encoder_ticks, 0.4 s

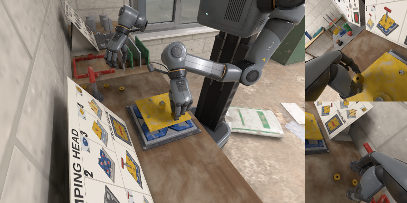R joints 36 88 -62 127 42 -41 55, 528 -256 914, 0 0 -100, 96 26 0, 45, tips 17 16 124, 26 78 125, 6 78 125, -15 78 121. L joints 20 2 -32 92 -25 -113 92, 537 133 869, -1 0 -100, -41 -91 0, 11, tips 16 -27 123, 25 -64 125, 6 -45 64, -13 -42 57. Torso joints 676. Camera 906 402 1324, -51 -55 -66, -75 66 2
2462,3048,1345,3491,2523,1582,2678,45,17,16,124,26,78,125,6,78,125,-15,78,121,2280,2075,1681,3097,1761,760,3097,11,16,-27,123,25,-64,125,6,-45,64,-13,-42,57,676

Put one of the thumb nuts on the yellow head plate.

2463,3048,1345,3492,2523,1581,2679,46,17,16,124,26,78,125,6,78,125,-16,78,121,2266,2097,1669,3126,1773,790,3054,0,21,-38,121,24,-52,121,6,-45,64,-14,-43,57,676
